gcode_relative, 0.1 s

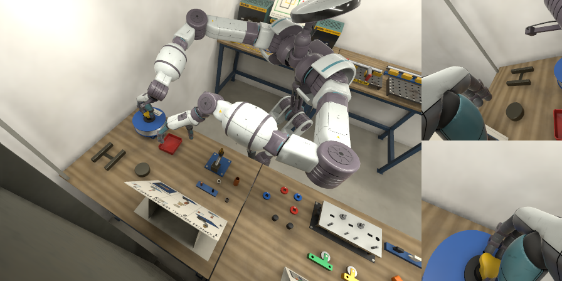R 861 -184 138, 1 1 -100, 47 -88 -1, 38, tips 19 27 153, 34 86 154, 9 86 153. L 761 155 285, 13 -2 -99, -98 17 -13, 111, tips 21 8 153, 30 -124 155, 5 -124 155. Base. Camera 848 703 1000, -26 -54 -80, -93 35 6

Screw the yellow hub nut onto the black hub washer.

T1 G91 G1 X0.2 Y0.3 Z0.4 A0.0 B0.0 C-11.9 S23.5
T1 M100 (thumb) -1.9 -11.1 3.6
T1 M100 (index) 0.3 4.3 1.0
T1 M100 (middle) -0.1 5.3 1.6
T2 G91 G1 X0.0 Y0.0 Z0.0 A0.0 B0.0 C0.0 S111.5
